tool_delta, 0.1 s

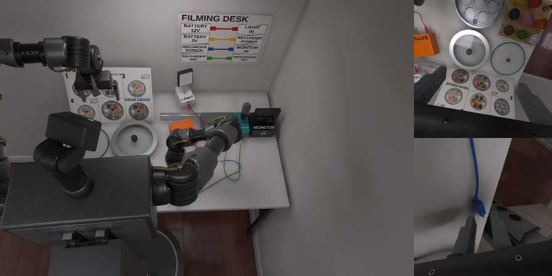R -43 1335 449, 0 80 -59, 50 -52 -70, 23. L -323 906 673, 0 100 0, -99 0 -11, 110. Base. Camera 1381, 7 87 50, 100 -8 0

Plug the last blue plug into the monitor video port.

R504493512500500500500 L500500500
